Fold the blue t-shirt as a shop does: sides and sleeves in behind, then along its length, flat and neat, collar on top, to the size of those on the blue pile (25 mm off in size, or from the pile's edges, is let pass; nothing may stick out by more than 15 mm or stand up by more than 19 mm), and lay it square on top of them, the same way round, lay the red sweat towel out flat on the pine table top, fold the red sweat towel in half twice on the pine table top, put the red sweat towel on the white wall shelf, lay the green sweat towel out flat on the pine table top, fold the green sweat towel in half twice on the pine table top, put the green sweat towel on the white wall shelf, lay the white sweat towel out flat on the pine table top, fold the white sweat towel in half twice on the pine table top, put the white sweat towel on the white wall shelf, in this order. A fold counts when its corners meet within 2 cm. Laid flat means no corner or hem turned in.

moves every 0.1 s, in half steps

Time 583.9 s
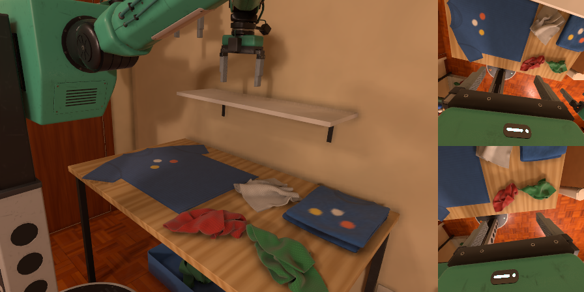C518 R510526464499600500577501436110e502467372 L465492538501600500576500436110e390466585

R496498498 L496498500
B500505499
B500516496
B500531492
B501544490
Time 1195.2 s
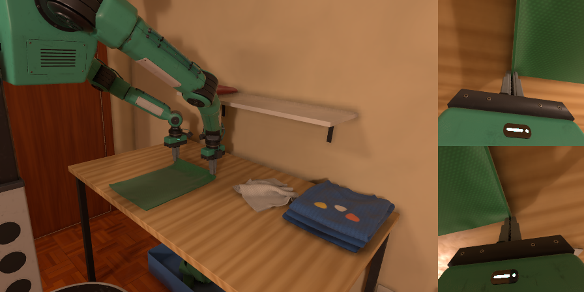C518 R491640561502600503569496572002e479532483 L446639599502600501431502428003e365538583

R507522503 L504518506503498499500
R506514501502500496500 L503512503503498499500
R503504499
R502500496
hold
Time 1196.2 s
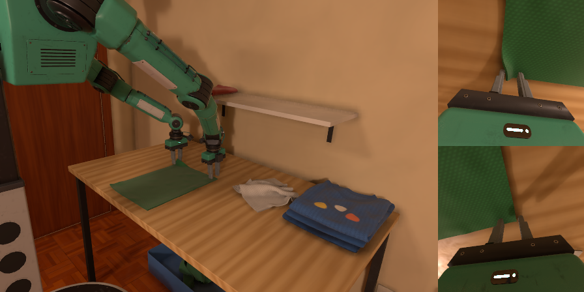C518 R493644562505600505569493572036e476534484 L447642601502600502431503428036e367539581

R498484499 L505488502
R496480498 L505484502
R497476497499500502500 L504480502
R498472495498500504500 L504476502
R498472495 L500472500
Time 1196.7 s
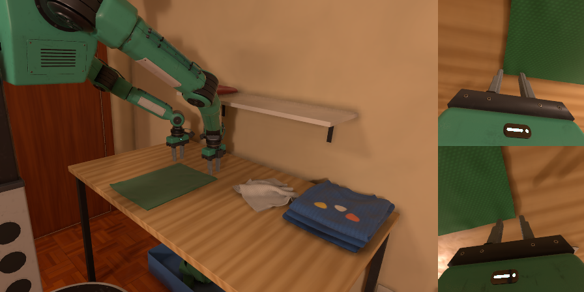C518 R493638562504600504569494572036e480531482 L449638602502600502431503428036e368538582

R500472496 L499470497
R498476495e513484501 L499476497
R499482493 L499482497
R498490495 L499488497
hold
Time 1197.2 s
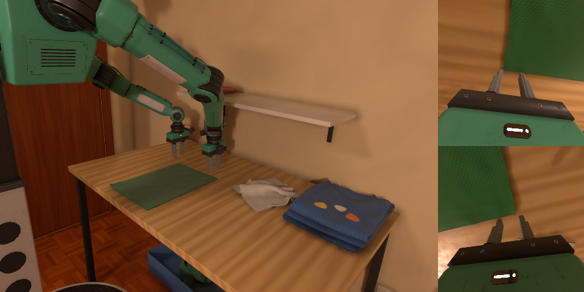C518 R493634561504600504569495572036e485528480 L449633602502600502431503428036e365536585

hold
hold
hold
hold
R497496497
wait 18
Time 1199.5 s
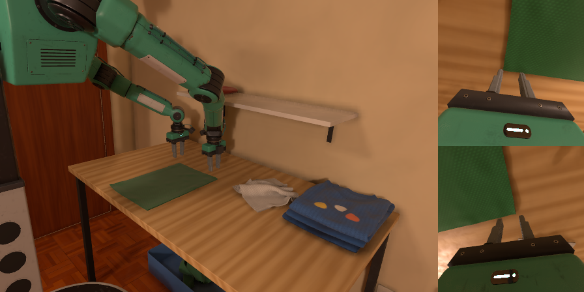C518 R492634561504600504569495572036e485527480 L449633602502600502431503428036e365536585

R498492504497500503500 L504492502498498504500
R499488508491498507500 L508488506495498507500
R498488510489496510500 L512486507492498508500
R498490505492496509500 L511490505491496507500
R497492501496498505500 L506492501
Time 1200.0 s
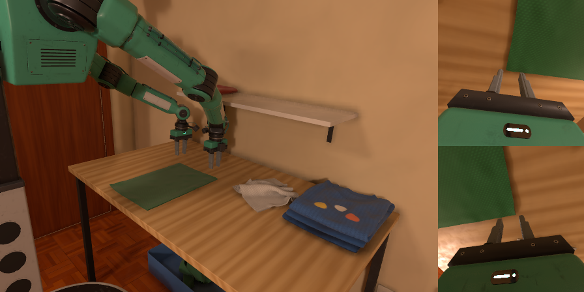C518 R493632564497600497567505574036e480528486 L452631604497600496433495426036e372534582

R496494498
R497496497500500500500
hold
L498498499
hold
